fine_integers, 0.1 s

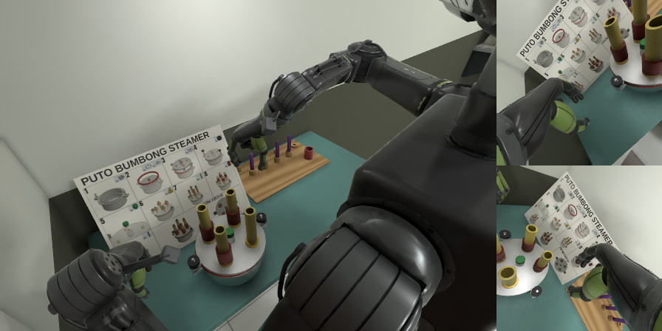R 411 32 1071, 0 1 -100, 90 43 0, 49, tips 15 15 124, 23 78 125, 7 79 125, -10 40 66, -21 39 60. L 369 368 972, 0 0 -100, -93 36 0, 41, tips 15 -19 124, 23 -75 125, 6 -75 125, -10 -40 66, -22 -39 60. Base. Camera 11 356 1470, 61 -49 -62, -66 -75 -6
41098,3235,107126,-16770,-26478,-112,4866,1497,1497,12445,2347,7850,12534,667,7876,12520,-975,4040,6611,-2111,3881,5952,36882,36832,97228,-17823,25845,4,4056,1511,-1930,12403,2344,-7474,12532,648,-7499,12504,-969,-4000,6647,-2155,-3944,6004,0,0,0

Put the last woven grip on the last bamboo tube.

41882,-917,106891,-17006,-26368,-10,4915,1514,1538,12447,2345,7883,12535,660,7855,12523,-977,4053,6614,-2097,3880,5956,36880,36865,97218,-17824,25837,19,4079,1522,-1914,12414,2340,-7387,12484,602,-7503,12515,-972,-4046,6614,-2144,-3890,5969,5,-14,-4
